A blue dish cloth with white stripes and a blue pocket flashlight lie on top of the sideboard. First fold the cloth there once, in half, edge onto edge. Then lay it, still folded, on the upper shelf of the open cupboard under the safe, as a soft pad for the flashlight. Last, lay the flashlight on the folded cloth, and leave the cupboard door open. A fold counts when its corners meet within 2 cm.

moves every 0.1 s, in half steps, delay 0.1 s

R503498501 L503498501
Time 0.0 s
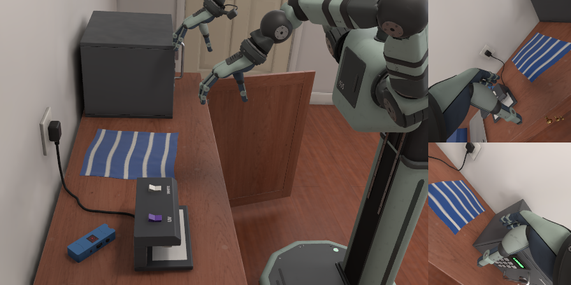C530 R497606571501600500401500488080t513490603i518589604m503590605r489590602e576537614 L518607491500600500599500512081t513510603i518411604m503411605r489410602e592540451

R505498497t500503501i500497501m500496500r500496500 L494504502t500497501i500503501m500504500r500504500
R509498489t500507501i500493501m500493500r500493500 L483512504t500493501i500507501m500507500r500507500
R516500477500502500500t500510501i500490501m500490500r500490500 L461526507500502500500t500490501i500510501m500510500r500510500
R524500464t500511500i500489500m500489500r500490500 L437542511t500489500i500511500m500511500r500511500
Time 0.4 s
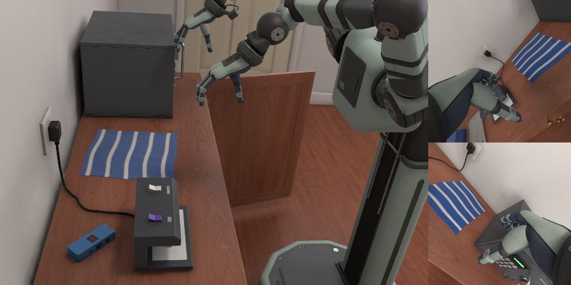C530 R498606569501600500401501489077t513494604i518584606m503585605r490585602e576537613 L515608492500600500599500512077t513506604i518416606m503416605r489415602e590541452

R530498456500504500500t500511500i500490500m500489500r500489500 L421554515500504500500t500489500i500510500m500511500r500511500
R534498451t500511500i500490500m500489500r500489500 L413558518t500489500i500510500m500511500r500511500
R531500450501504502500t500503500i500498500m500496500r500494500 L415558516501504502500t500497500i500502500m500504500r500506500
R528504452t500511500i500494500m500497500r500495500 L417558517499504503500t500489500i500506500m500503500r500506500
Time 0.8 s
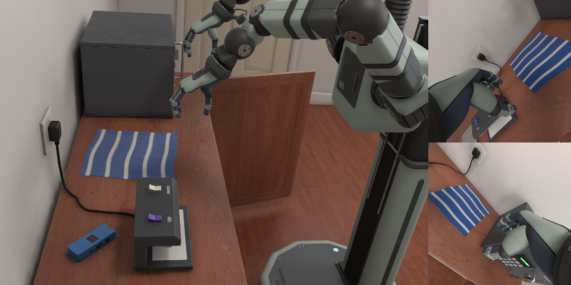C530 R504606560501600500400501491051t513507605i518571606m503571605r490571602e577535608 L498620495501600500600499509051t513493605i518429606m503429605r490429602e577547459

R509516460500502500500t500501500i500499500r500499500 L425554514t500499500i500501500r500501500
R484536472t500504500i500496500m500495500r500496500 L438550512500502500500t500496500i500504500m500505500r500503500
R456554481500502500500t500508499i500495500 L450546512t500493499i500504499m500503499r500502500
R436568490t502523495i500487498m500493498 L458544509501502502500t501479496i500512498m500506499
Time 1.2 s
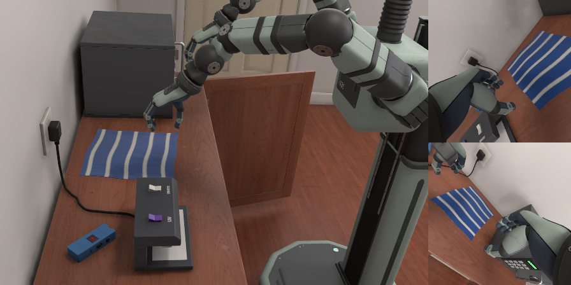C530 R502614551500600500400500493041t513513605i518567606m503567605r490567602e572536599 L481633498501600500600499507042t513487605i518433605m503433605r490433602e563559470

R426576497t499500500i500499500m500498500 L464542507499502503500t499500500i500501500m500502500
R426576497t500493501 L468542507t500506501
R426576497498502501500t499488502m500502501 L470540508501502502500
R426576497i500502500 L470540508
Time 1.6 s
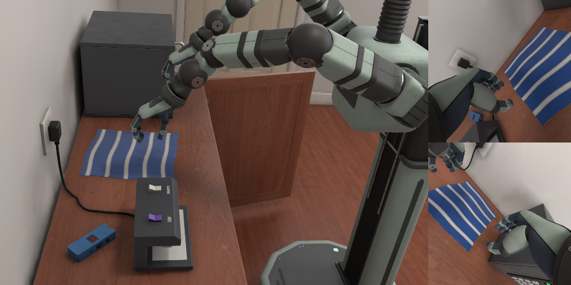C530 R485630551501600500400501494038t513515605i518565606m503565605r490566602e558548592 L473642500500600500600500506038t513485605i518435605m503435605r490433602e558568475

R426578497501502502500 L468540507500502500500
R426576497 L468540507
R428572497 L468538507
R431568498 L470538506
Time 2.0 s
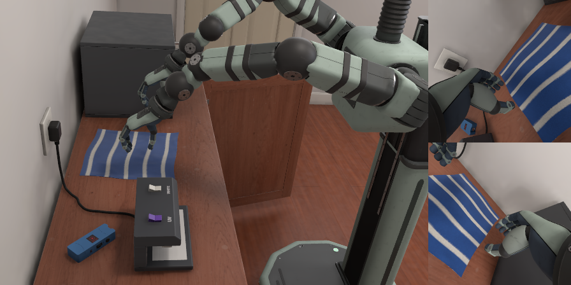C530 R469647550501600500400501495040t512513605i518566605m503566605r490566602e547565584 L466651501501600500600499505040t513487605i518434605m503435605r490433602e554578482

R446554498499502503500 L477530506499502503500
R466536499 L488518503
R484516498 L497506502
L503500501
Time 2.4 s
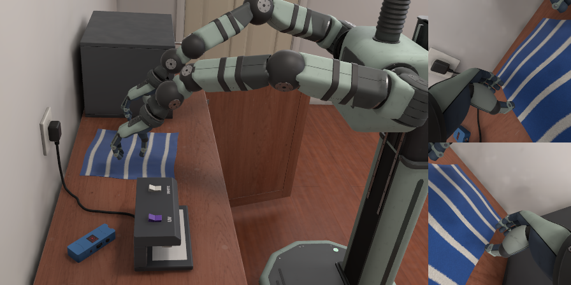C530 R460656550500600500400500496040t512513605i518566605m503566605r490566602e543577580 L462656502500600500600500504040t513487605i518434605m503435605r490433602e552585486

L504498499
hold
hold
hold
hold
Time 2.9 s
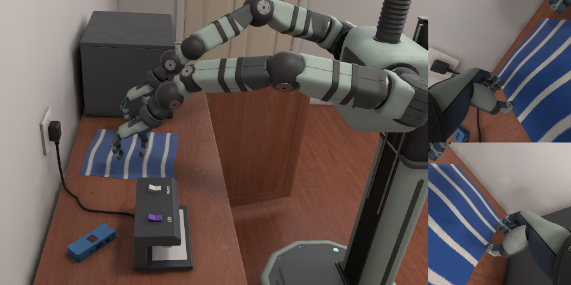C530 R460656550500600500400500496040t512513605i518566605m503566605r490566602e543577580 L462656502500600500600500504040t513487605i518434605m503435605r490433602e552586486

R506496501 L506498498
L508496497
L506496498
hold
hold
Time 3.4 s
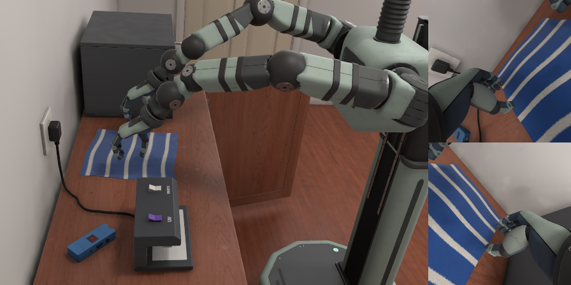C530 R460656550500600500400500496040t512513605i518566605m503566605r490566602e543576580 L462656502499600500600501504040t513487605i518434605m503435605r490433602e552585485

R500520500500502500500 L497520499500502500500
R499542498500504500500 L490540499500506500500
R499554498500506500500 L487552499500506500500
R497552499500506500500 L490548499500506500500
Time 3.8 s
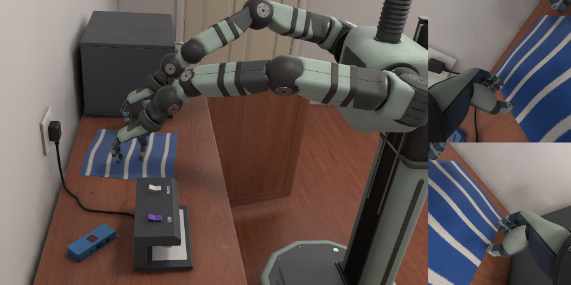C530 R460660550500600500400500497040t512513605i518566605m503566605r490566602e542580579 L461660502500600500600500502040t513487605i518434605m503435605r490433602e551590487

R500540500 L498538501
R504524499 L504524499
R506508501 L507510500
R503502501
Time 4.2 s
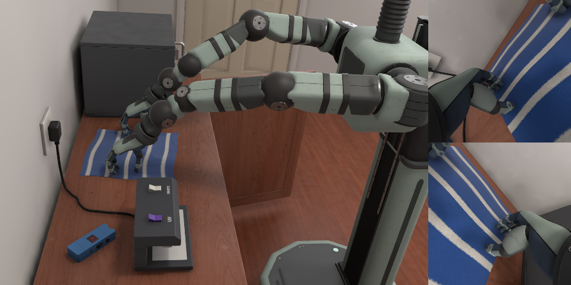C530 R459670549500600500400500500040t512513605i518566605m503566605r490566602e541587576 L458668502499600500600501500040t513487605i518434605m503435605r490433602e551600491

Lm500499500
hold
R503500501t500503500i500498500m500498500r500498500 Lt500498500i500502500m500501500r500502500
Rt500506500i500495500m500495500r500495500 Lt500495500i500505500m500505500r500505500
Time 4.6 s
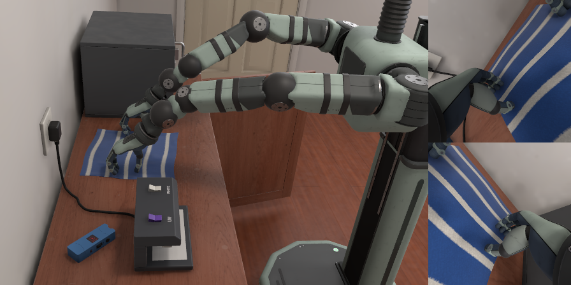C530 R459670549500600500400500500040t512513605i518565605m503566605r490566602e541588576 L458668502499600500600501500040t512487605i518434605m503434605r490434602e551600491

Rr500495500
Rt500505500i500495500m500495500r500495500 Lt500495500i500505500m500505500r500505500
Rt500505500i500495500m500495500r500495500 Lt500495500i500505500m500505500r500505500
Rt500505500i500495500m500495500r500495500 Lt500495500i500505500r500505500
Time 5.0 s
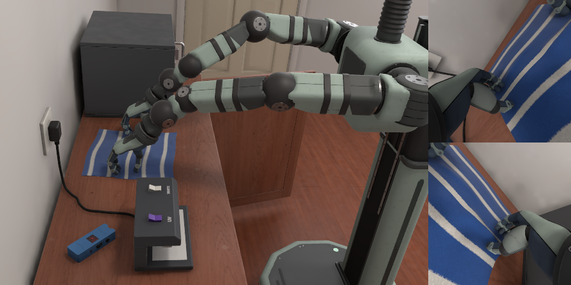C530 R459670549500600500400500500029t512518605i518560605m503560605r490560602e541588576 L459668502499600500600501500032t512484605i517439605m504440605r490439602e551600491

Rt500505500i500495500m500495500r500495500 Lt500494500i500505500m500505500r500505500
Rt500505500i500495500m500495500r500495500 Lt500494500i500505500m500505500r500505500
Rt500505500i500494500m500495500r500495500 Lt501493499i500505500r500505500
Rt500505500i500494500m500495500r500495500 Lt501493499i500505500m500505500r500505500
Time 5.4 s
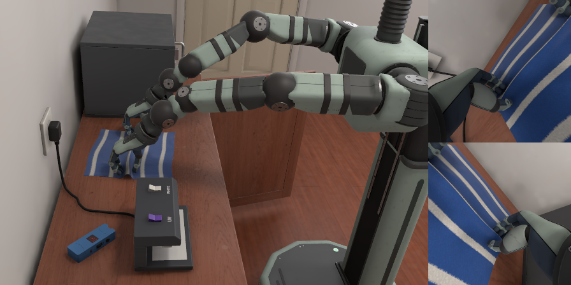C530 R459670549500600500400500500018t512523605i518554606m503554605r490554602e541588576 L459668502500600500600500500023t512480605i517444605m504446605r490445602e551600491

Rt500506500i500494500m500495500r500495500 Li500506500m500505500r500505500
Rt500506500i500494500m500495500r500494500 Lt500496500i500506500m500505500r500505500
Rt500506500i500494500m500495500r500494500 Lt500497500i500506500m500505500r500505500
Rt500507500i500493500m500495500r500494500 Lt500496500i500506500m500505500r500505500
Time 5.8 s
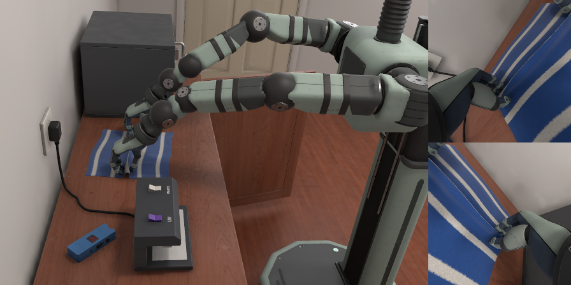C530 R459670549500600500400500500006t512529605i518547606m503548605r490548603e541588576 L458668502499600500600501500011t513474604i517450606m504451605r490451602e551600491

Rt500507500i500493499m500495500r500494500 Lt500496500i500506500m500505500r500505500
Rt500507500i500493498m500494500r500494500 Lt500496500i500507499m500505500r500506500
Rt500509499m500494500r500495499 Lt500496500i500507498m500505500r500506500
Rt500506498i499496499m500499499 Lt500495500i500506498m500505500r500505500
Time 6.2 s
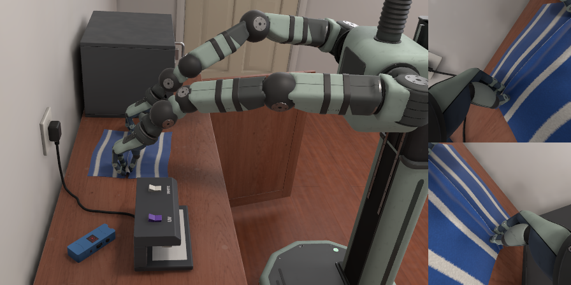C530 R459669549500600500400500500000t512532606i518543606m503543606r489541603e541588576 L458668502499600500600501500000t513470604i518457606m504457605r489458603e551600491

Rt501514496i499492497m500496498 Lm500505500
Rt501519494i498489496m500495497 Lt500496499i500502499m500501499
Rt502521493i498488495m501494497 Lt500490497i499506498m500503498
L508508497t501485495i499509497m500504498
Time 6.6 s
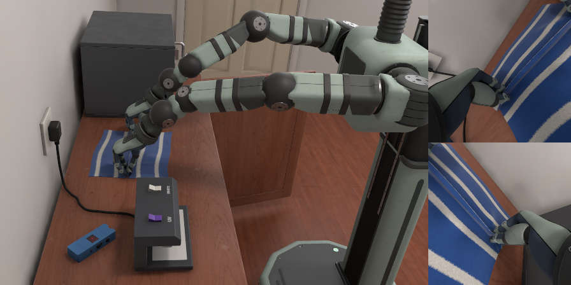C530 R459669549500600500400500500000t512533606i518543606m503542606r489538602e541588576 L458668502499600500600501500000t513470605i518458605m503459606r490461603e551600491

Lt501484494
hold
Li498509496m501505497
hold
Lm501505498
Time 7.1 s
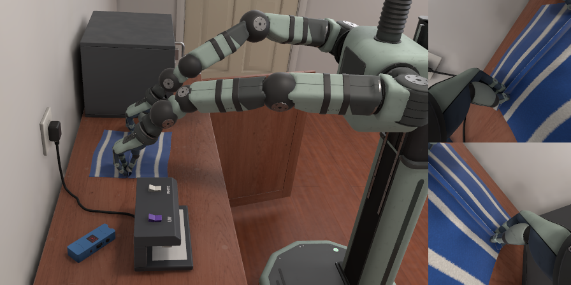C530 R459669549500600500400500500000t512533606i514543606m504542606r489538602e541588576 L458668502499600500600501499000t513469605i518458605m503460605r490462603e551600491

hold
R503500501 L508506497i499510496
R503490501499500503500 L508496497
R504476502 L509482496501498502500
R504452502500500507500 L509456496502498506500
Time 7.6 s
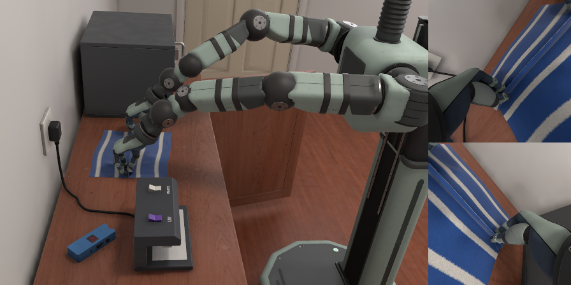C530 R459668549499600500400499500000t512533606i514543606m504542606r489538602e541585577 L459667502499600500600501500000t513468605i519458605m503459606r490462603e551597489

R506434501501500509500 L512432497499498510500
R508426502501498509500 L513424498499498510500e507440471
R508428502499498510500 L513424498499498510500e508450473
R507428503498496511500 L514426500499496510500
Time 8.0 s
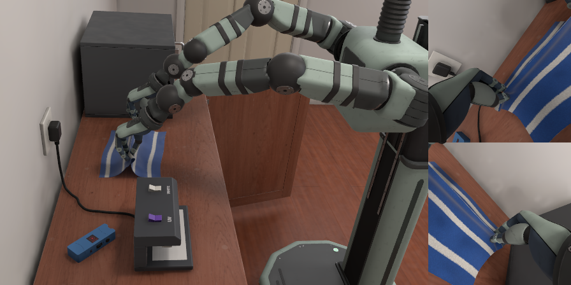C530 R460653549492600500400492499000t512533606i514543606m504542606r489538602e544574580 L460652502492600500600508501000t513468605i519458605m503459606r490462603e553583482

R507430503499494513500e511458524 L517428500499494513500
R508432504500492514500 L522432500499494513500
R512438504500492514500 L524438500499494513500
R518466502499494510500 L527466501499494510500
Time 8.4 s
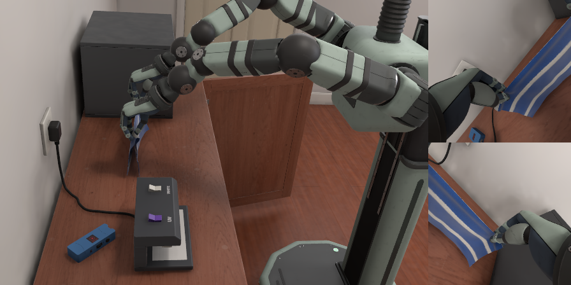C530 R460641550483599499402483494000t512533606i514543606m504542606r489538602e547566584 L463640502484599499599516505000t513468605i519458606m503459606r490462603e555573478

R524498503499498506500 L532498500500496507500
R529528504499500503500 L534528501
R534544504 L536544500
R539550505 L540550502
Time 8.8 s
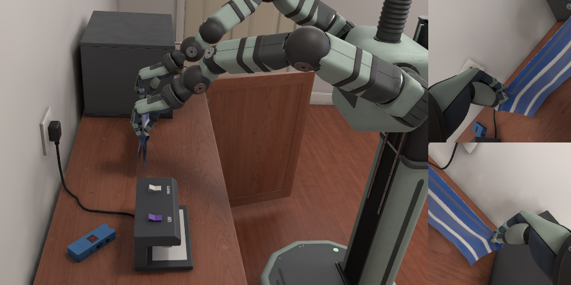C530 R465641550479598498402479493000t512533606i514543606m504542606r489538602e549561588 L469640503479598499598521507000t513468605i519458606m503459606r490462603e558568474

R545550506 L545550503
R548548506 L547546502
R547546505 L547546502
R547546505 L547546502
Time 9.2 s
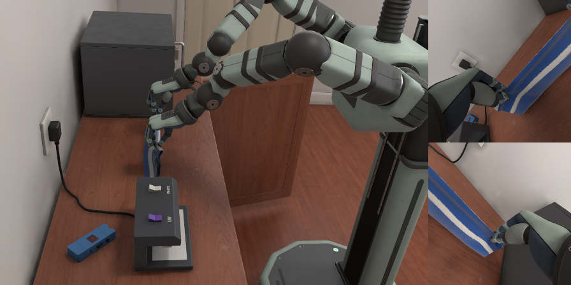C530 R475652551479598498402479493000t512533606i514543606m504542606r489538602e548562589 L478651504479598499598521507000t513468605i519458606m503459606r490462603e558569471

R549544505 L550544503
R551540507 L550540503
R551536507 L552536501e496518491
R552534506 L552532501e497514492
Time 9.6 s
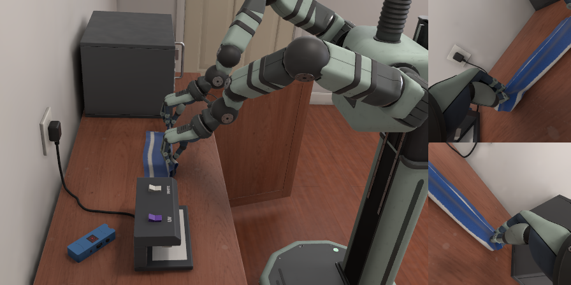C530 R486662552479598498402479493000t512533606i514543606m504542606r489538602e547565589 L490661504479598499598521507000t513468605i519458606m503459606r490462603e558572468

R549532505 L548530504e497514495
R537524504 L538522503
R524516503 L527514501
R514508503 L514506500
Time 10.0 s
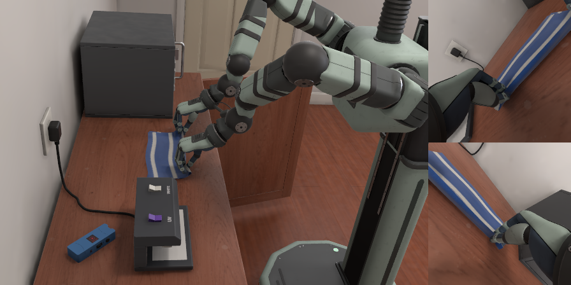C530 R494667552479598498402479493000t512533606i514543606m504542606r489538602e546566588 L498666505479598499598521507000t513468605i519458606m503459606r490462603e557574467

L504502499
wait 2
Lt501485495
Rt501512496i502493497m499500499r499505501 Lt501491497i498503499m500499499r499495500
Rt501497499i503506500m499511500r499513501 Lt500504499i499491500m500490499r499487501
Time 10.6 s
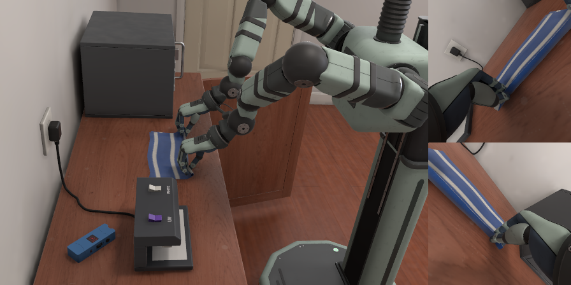C530 R494667552479598498402479493000t512533606i514543606m504542606r489539602e546566588 L498666505479598499598521507000t513468605i519458606m503459606r490461603e557574467

Rt500486499i502516500m500517500r500520501 Lt500513500i499484501m500479501r500480500
Rt500484498i502517500r500514500 Lt500515500i499483500m500483500r500486500
R502498499500498500500i501514500m500511500r501508499 Li500487499r501493499
Ri501505499r501506499 Lt500505500i500495499r501494499
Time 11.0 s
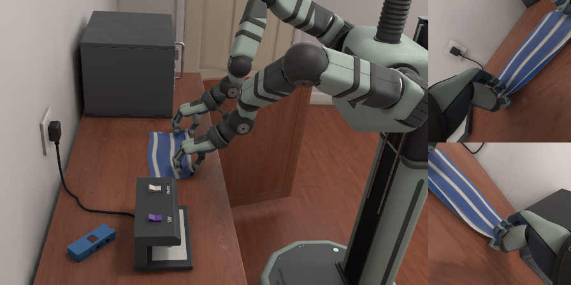C530 R494667552479598498402479493026t513520604i518560606m504558606r489557602e546566588 L498666505479598498598521507028t513481605i517441606m503440606r489443603e557574467

Rt500498500i500501500
Rr500503500
Lr500499500
hold
R503494501501500497500 L503494501501498497500
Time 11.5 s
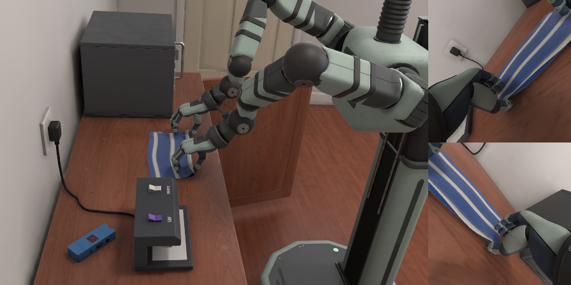C530 R494667552479598498402479492030t513518604i518561606m503561606r489561602e546566588 L498666505479598499598521507031t513483605i518440605m503440606r490439602e557574467

R503490501500500493500 L504490499500498493500
R504480499501500487500 L504480499501500487500
R507474500502500482500 L506472501502500482500
R507470500501500480500 L506470501501500480500
